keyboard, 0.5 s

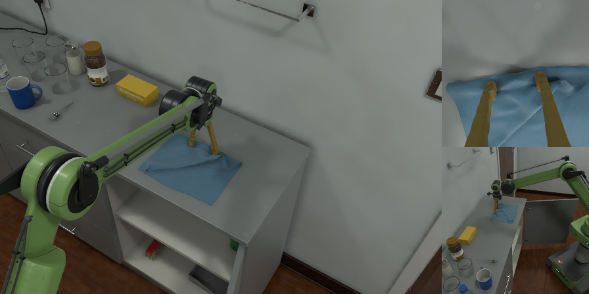R -24 1077 1034, 4 100 8, 88 0 -47, 74. Camera 1893, 2 72 69, 100 -3 0

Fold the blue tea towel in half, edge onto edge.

> a11 s17 x2
